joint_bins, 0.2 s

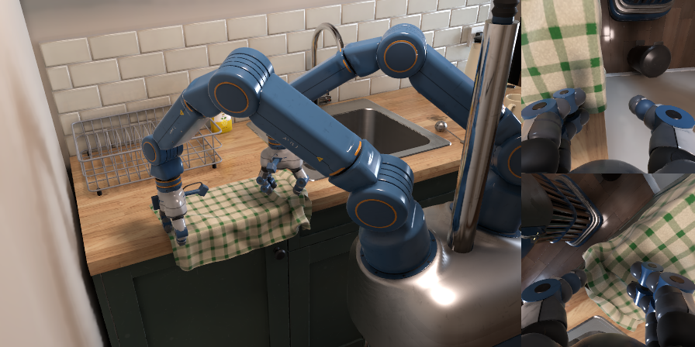R joints -59 61 -15 80 2 59 4, 369 222 980, -5 -3 -100, 71 70 -5, 50, tips 0 -37 116, 15 36 117, -15 36 117. L joints 44 28 4 95 -26 51 -24, 363 513 938, -8 0 -100, -100 0 8, 50, tips 0 37 116, 15 -36 117, -15 -36 117. Torso joints 193. Camera -603 672 1604, 81 -33 -48, -39 -92 -5

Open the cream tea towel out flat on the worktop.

125 131 122 124 135 131 151 113 128 128 128 128 128 128 128 128 128 128 128 128 128 128 128 128 111 128 128 128 128 128 128 128 128 128 128
